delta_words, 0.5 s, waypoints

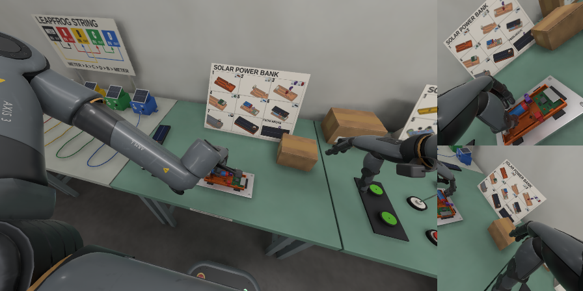R 346 352 241, 0 100 0, -13 0 99, 96, tips 17 -13 122, 29 106 123, 6 107 125, -18 107 121. L 5 480 323, 0 100 0, -26 0 -97, 22, tips 17 -27 124, 25 -66 124, 6 -67 125, -13 -40 67. Base. Camera 534, 0 74 68, 100 0 0

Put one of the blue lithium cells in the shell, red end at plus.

Rt500500500 L right 0 close 19t500491500i499511500m500511500r500500499 B500500500
